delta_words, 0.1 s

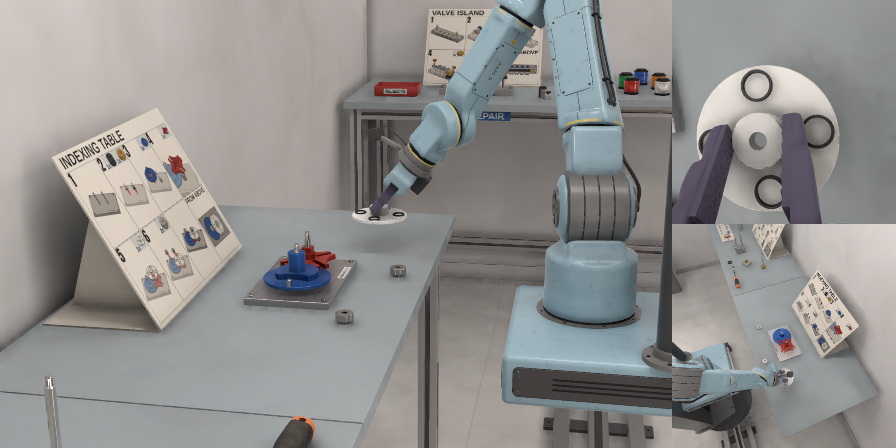R 74 499 1872, -62 77 17, 26 0 96, 33. Base. Camera 1387, -1 28 96, 100 2 0

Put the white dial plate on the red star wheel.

R left 30 up 18 near 36 ccw 1 close 9 B500500500
